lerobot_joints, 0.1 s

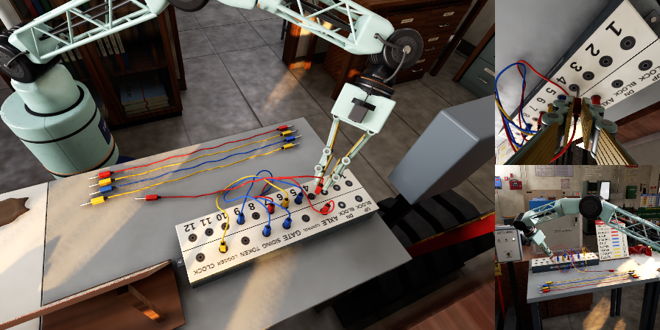R joints 35 61 47 -32 88 -62, 729 -708 129, -48 -32 -82, 54 -84 1, 13. Torso joints 15. Base. Camera 361 -997 700, 27 56 -79, 93 -38 5
{"j1.pos": 34.9, "j2.pos": 60.6, "j3.pos": 46.9, "j4.pos": -32.4, "j5.pos": 87.5, "j6.pos": -61.9, "grip.pos": 7, "t1.pos": 15.4, "forward.pos": 0.0, "left.pos": 0.0, "turn_left.pos": 0.0}

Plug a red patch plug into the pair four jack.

{"j1.pos": 34.9, "j2.pos": 59.2, "j3.pos": 49.8, "j4.pos": -31.9, "j5.pos": 86.2, "j6.pos": -61.1, "grip.pos": 0, "t1.pos": 15.4, "forward.pos": 0.0, "left.pos": 0.0, "turn_left.pos": 0.0}
